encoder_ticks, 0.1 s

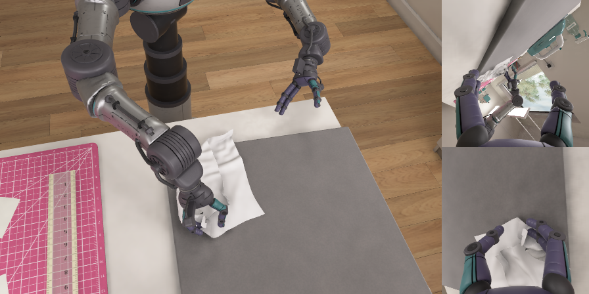R joints 93 61 85 52 -88 -64 136, 445 -451 898, 41 -7 -91, -76 -58 -30, 28, tips 0 -20 96, 8 19 97, -8 20 97. L joints 73 1 103 47 132 34 -23, 466 -133 921, 23 -93 -29, 74 -3 67, 83, tips 0 50 95, 8 -49 96, -8 -49 96. Torso joints 272. Camera 583 -679 1510, -28 51 -82, 85 52 3
3103,2737,3016,2639,1048,1317,3601,28,0,-20,96,8,19,97,-8,20,97,2880,2059,3223,2581,3545,2438,1786,83,0,50,95,8,-49,96,-8,-49,96,272

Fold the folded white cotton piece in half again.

3123,2724,3012,2627,1048,1282,3592,28,0,-20,96,8,19,97,-8,20,97,2880,2059,3223,2581,3545,2438,1786,83,0,50,95,8,-49,97,-8,-49,97,272
